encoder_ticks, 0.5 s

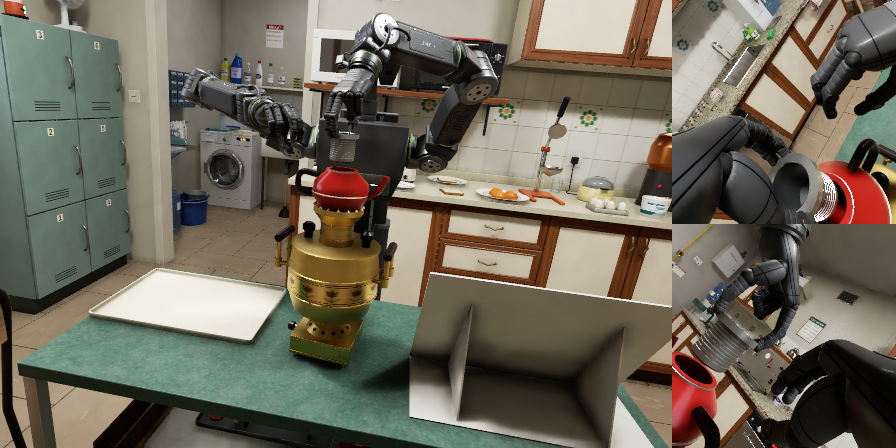R joints 135 55 -125 116 33 -12 82, 563 -103 444, 53 45 -72, 55 46 69, 22, tips 12 22 104, 20 57 105, 5 57 105, -8 34 55, -18 32 50. L joints 135 14 -110 75 113 -68 34, 560 -6 475, -3 5 -100, -92 39 5, 52, tips 12 -7 105, 20 -72 105, 5 -72 105, -8 -35 47, -18 -35 43. Torso joints 703. Base. Camera 1371 96 532, -95 -12 -29, -15 99 8
3585,2669,622,3368,2428,1911,2976,22,12,22,104,20,57,105,5,57,105,-8,34,55,-18,32,50,3579,2211,796,2896,3332,1277,2431,52,12,-7,105,20,-72,105,5,-72,105,-8,-35,47,-18,-35,43,703,0,0,2048

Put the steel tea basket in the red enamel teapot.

3585,2670,622,3368,2428,1911,2976,22,12,22,104,20,57,105,5,57,105,-8,34,54,-18,33,50,3575,2215,795,2909,3325,1285,2441,38,13,-25,103,19,-64,105,5,-63,104,-8,-36,47,-18,-35,43,703,0,0,2048
